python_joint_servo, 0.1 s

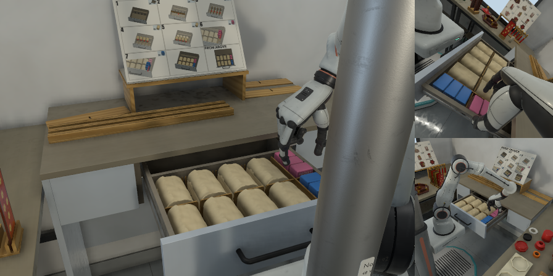R joints 34 17 106 -2 92 -162, 460 -177 122, 0 -11 -99, 0 99 -11, 49, tips 21 18 177, 21 116 178, 9 62 106, -14 57 94, -30 56 85. Torso joints 390. Base. Camera -231 335 583, 85 -30 -44, -34 -94 -1
arm.servo_j([0.591, 0.289, 1.848, -0.027, 1.610, -2.820])
arm.gripper.move(0.049)
arm.move_thumb(0.021, 0.018, 0.177)
arm.move_index(0.021, 0.116, 0.178)
arm.move_middle(0.009, 0.062, 0.106)
arm.move_ring(-0.014, 0.057, 0.094)
arm.move_little(-0.030, 0.056, 0.085)
torso.move(0.390)
base.move(0.000, 0.000, 0.000)

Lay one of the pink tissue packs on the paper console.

arm.gripper.move(0.042)
arm.move_thumb(0.021, 0.022, 0.172)
arm.move_index(0.021, 0.110, 0.174)
